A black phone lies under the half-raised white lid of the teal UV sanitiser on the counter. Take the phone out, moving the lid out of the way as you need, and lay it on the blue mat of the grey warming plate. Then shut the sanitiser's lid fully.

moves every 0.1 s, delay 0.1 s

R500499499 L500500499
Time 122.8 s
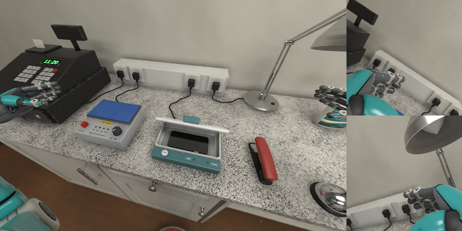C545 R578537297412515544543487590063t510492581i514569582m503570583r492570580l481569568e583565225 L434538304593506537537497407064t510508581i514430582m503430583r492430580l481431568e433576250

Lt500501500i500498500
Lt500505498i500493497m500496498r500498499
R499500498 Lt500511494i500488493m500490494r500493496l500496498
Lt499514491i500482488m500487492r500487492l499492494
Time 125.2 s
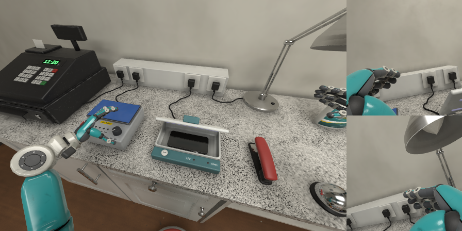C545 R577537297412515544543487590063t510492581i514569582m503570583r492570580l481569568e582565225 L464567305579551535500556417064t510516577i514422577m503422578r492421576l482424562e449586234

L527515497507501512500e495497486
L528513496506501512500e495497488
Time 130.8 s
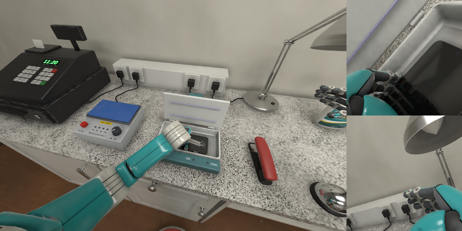C545 R577537297412515544543487590063t510492581i514569582m503570583r492570580l481569568e582565224 L515601316514599499476502403064t510509580i514429581m503424580r492429579l482434569e463578268

Li500512503r500501500
L499501499t500483503
L499497499r500505501
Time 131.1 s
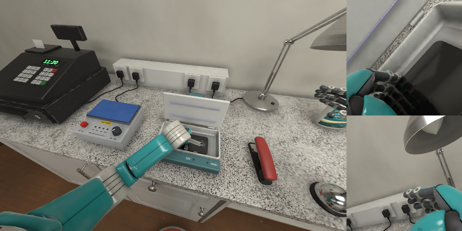C545 R577537297412515544543487590063t510492581i514569582m503570583r492570580l481569568e582565225 L515601316514599499476502403064t510509580i514429581m503424580r492429579l482434569e463578268

L499490498r500501500
L499479498i499513503m499504501
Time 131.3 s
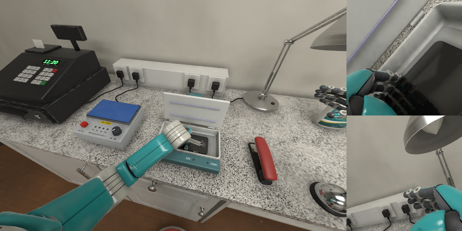C545 R577537297412515544543488590063t510492581i514569582m503570583r492570580l481569568e582565224 L515600316514599498476502403064t510509581i514429582m503429582r492429579l482434569e463578268

L499472499m500501500r500506502
L498472499t501483502r500501501
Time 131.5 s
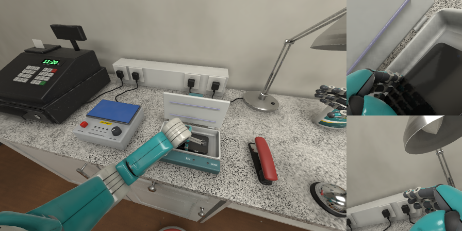C545 R577537297412515544543488590063t510492581i514569582m503570583r492570580l481569568e582565224 L515595316514599498476501403064t510509581i514429582m502429582r492429579l482434569e463577270

L498476499r500506502
L499486499i500513503m500502500r500502501
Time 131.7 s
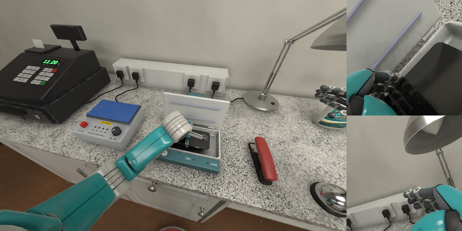C545 R577537296412515544543487590063t510492581i514569582m503570583r492570580l481569568e582565224 L515590316514599498476501403064t510508581i514429581m502428581r492429580l482434569e464575271

L499495499
Lt498486502i500515504r501504501
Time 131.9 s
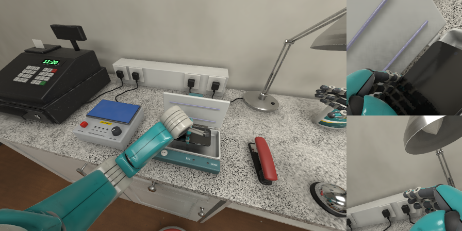C545 R577537296412515544543487590063t510492581i514569582m503570583r492570580l481569568e582565224 L515588316514599498476501403064t511507581i514428581m502428581r491428580l482434569e464575272

hold
L496497500
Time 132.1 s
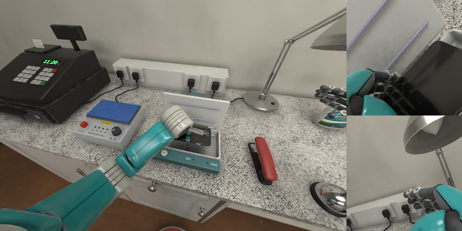C545 R577537296412515544543487590063t510492581i514569582m503570583r492570580l481569568e582565224 L515588316514599498476501403064t511507581i514428581m502428581r492428580l482434569e464575272

L486492502
L475486505
